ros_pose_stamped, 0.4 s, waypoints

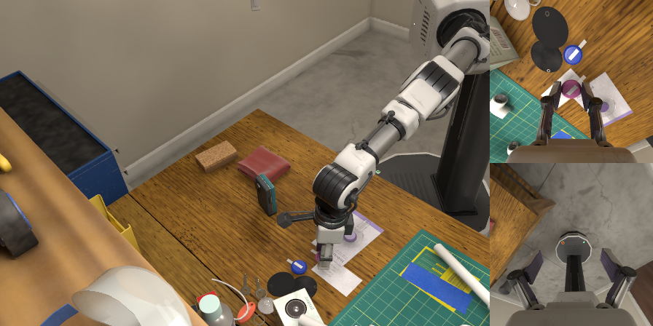R 648 13 287, 0 0 -100, 0 -100 0, 96. L 502 787 53, 10 0 -100, 0 -100 0, 36. Camera 557 1392 915, 10 -72 -68, -99 -4 -11
right_pose: {position: {x: 0.6478, y: 0.0134, z: 0.2871}, orientation: {x: 1.000, y: 0.000, z: -0.001, w: 0.001}}
right_gripper: {position: 0.0960}
left_pose: {position: {x: 0.5021, y: 0.7867, z: 0.0532}, orientation: {x: -0.999, y: 0.000, z: -0.049, w: 0.000}}
left_gripper: {position: 0.0356}

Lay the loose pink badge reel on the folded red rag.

right_pose: {position: {x: 0.6488, y: 0.0145, z: 0.2868}, orientation: {x: 1.000, y: 0.000, z: -0.001, w: 0.002}}
left_pose: {position: {x: 0.5042, y: 0.7556, z: 0.0684}, orientation: {x: -0.999, y: 0.000, z: -0.048, w: 0.000}}
left_gripper: {position: 0.0003}
